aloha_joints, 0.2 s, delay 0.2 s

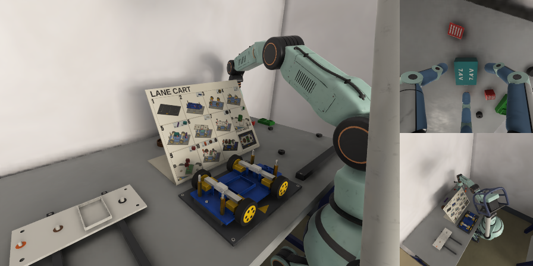R joints 24 46 51 5 73 82, 583 -260 55, 0 0 -100, -29 -96 0, 79, tips 0 -48 146, 41 24 147, -41 24 147. Torso joints 165. Base. Camera -90 543 360, 71 -60 -37, -64 -77 0
[0.417, 0.796, 0.888, 0.079, 1.279, 1.432, 0.56, 0.000, -0.048, 0.146, 0.041, 0.024, 0.147, -0.041, 0.024, 0.147, 0.165, 0.000, 0.000, 0.000]

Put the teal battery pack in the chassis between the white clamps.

[0.412, 0.819, 0.923, 0.080, 1.220, 1.432, 0.56, 0.000, -0.048, 0.146, 0.041, 0.024, 0.147, -0.041, 0.024, 0.147, 0.165, 0.000, 0.000, 0.000]
